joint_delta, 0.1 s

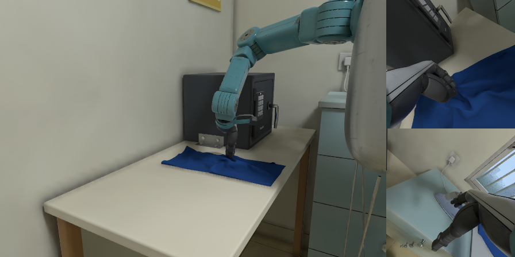R joints 123 1 -87 105 -100 96 -77, 403 76 1125, -1 0 -100, 100 0 -1, 96, tips 15 -12 123, 21 106 124, 4 106 125. L joints 93 57 140 117 -53 -88 -167, 102 535 782, -1 0 -100, -94 -35 1, 0, tips 16 -42 122, 21 -55 123, 4 -56 124. Torso joints 295. Camera -757 176 1091, 84 50 -23, 51 -86 -1

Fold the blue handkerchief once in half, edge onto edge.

L517479464514496492520500t500498499i500503500m500500500
